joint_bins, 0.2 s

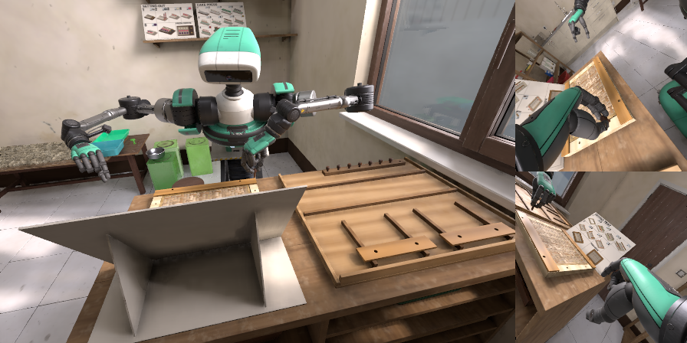R joints 107 122 -88 113 151 -55 -71, 419 -434 113, 36 32 -88, 66 58 48, 50, tips 15 2 124, 15 91 125, 6 44 74, -9 40 66, -21 40 59. L joints 127 60 -97 129 114 -54 -18, 408 53 95, 1 -2 -100, -11 99 -2, 5, tips 15 -37 124, 23 -56 125, 6 -58 125, -10 -43 56, -22 -42 51. Torso joints 107. Base. Camera 1102 19 476, -87 5 -49, 9 100 -4

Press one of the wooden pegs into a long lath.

128 128 128 128 128 128 128 133 128 128 128 128 128 128 128 128 128 128 128 128 128 128 128 129 111 128 136 112 141 157 0 128 128 128 128 128 128 128 128 128 128 128 128 128 128 128 128 128 128 128
